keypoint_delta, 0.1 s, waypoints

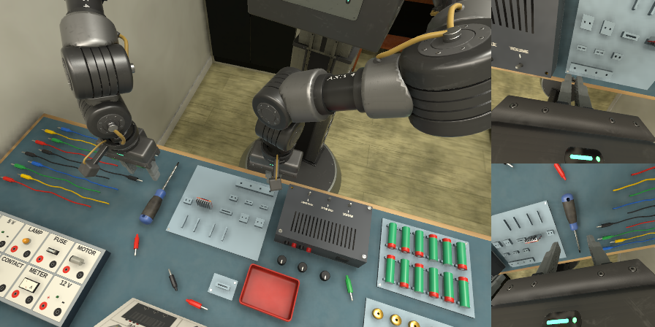R -249 571 333, 0 100 0, -95 0 32, 52. L 60 634 343, 1 100 0, -95 1 32, 8. Base. Camera 719, -1 85 53, 100 2 0

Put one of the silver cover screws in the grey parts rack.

R500499499500501501500501501 L497513499503499500494499503 B500500500
